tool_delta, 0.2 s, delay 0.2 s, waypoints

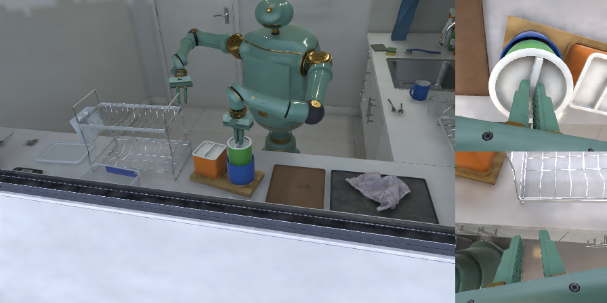R -285 778 1578, 1 81 -58, -100 0 -2, 22. L -8 772 1170, -1 100 -1, -90 0 43, 7. Base. Camera 994, -4 57 82, 100 7 0

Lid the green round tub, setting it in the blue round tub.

R500499500500500500500 L500500508500500501493 B500500500
